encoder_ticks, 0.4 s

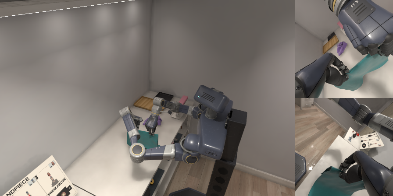R joints 21 76 -58 99 89 -87 -14, 398 29 217, 0 0 -100, 4 100 0, 2, tips 15 33 125, 24 51 126, 7 49 126, -10 43 56, -22 42 51. L joints 23 90 -72 66 110 -82 -49, 535 25 213, 0 0 -100, 4 100 0, 0, tips 14 -34 124, 24 -49 125, 7 -49 125, -10 -43 56, -22 -42 51. Torso joints 522. Base. Camera -35 1060 1179, 37 -78 -51, -90 -44 2
2284,2914,1384,3179,3059,1057,1890,2,15,33,125,24,51,126,7,49,126,-10,43,56,-22,42,51,2309,3067,1233,2797,3298,1118,1496,0,14,-34,124,24,-49,125,7,-49,125,-10,-43,56,-22,-42,51,522,0,0,2048

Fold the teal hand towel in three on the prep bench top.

2236,2886,1344,3164,3002,1102,1905,0,16,49,120,22,44,123,6,42,122,-10,43,55,-22,42,51,2367,3038,1215,2820,3302,1120,1449,0,16,-46,121,22,-43,123,6,-44,122,-10,-43,56,-21,-41,51,519,0,0,2048
